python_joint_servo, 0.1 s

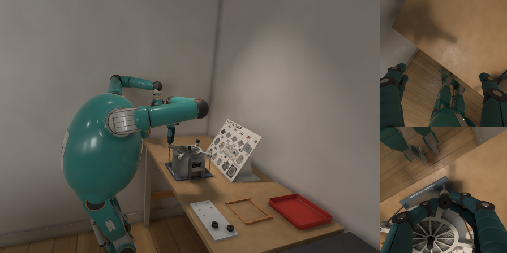R joints 109 31 -77 109 98 -84 38, 335 52 166, 0 1 -100, 45 89 1, 18, tips 0 -17 146, 12 17 146, -12 18 147. L joints 92 108 -72 125 -72 86 -17, 339 381 218, 2 0 -100, 57 -82 1, 126, tips 0 75 146, 12 -74 147, -12 -74 147. Torso joints 469. Base. Camera -112 -1209 615, 40 88 -25, 92 -39 8
right.servo_j([1.898, 0.535, -1.342, 1.898, 1.719, -1.472, 0.656])
right.gripper.move(0.018)
right.move_thumb(0.000, -0.017, 0.146)
right.move_index(0.012, 0.017, 0.146)
right.move_middle(-0.012, 0.018, 0.147)
left.servo_j([1.609, 1.890, -1.259, 2.182, -1.259, 1.501, -0.293])
left.gripper.move(0.126)
left.move_thumb(0.000, 0.075, 0.146)
left.move_index(0.012, -0.074, 0.147)
left.move_middle(-0.012, -0.074, 0.147)
torso.move(0.469)
base.move(0.000, 0.000, 0.000)

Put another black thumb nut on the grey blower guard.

right.servo_j([1.889, 0.532, -1.350, 1.901, 1.706, -1.465, 0.660])
right.gripper.move(0.003)
right.move_thumb(0.000, -0.003, 0.140)
right.move_index(0.012, 0.007, 0.143)
right.move_middle(-0.012, 0.004, 0.142)
